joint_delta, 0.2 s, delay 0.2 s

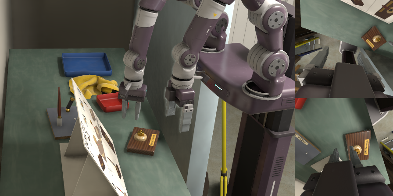R joints -16 41 20 106 -2 14 138, 405 -91 943, 0 -1 -100, -86 51 0, 36. L joints -3 13 19 124 0 24 3, 352 173 1068, 0 0 -100, 0 -100 0, 94. Torso joints 831. Base. Camera 1005 1367 1847, -37 -81 -46, -92 37 8

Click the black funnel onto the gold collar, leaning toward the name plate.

R618531480472418516031500 L500500500500499500502500 B500500500
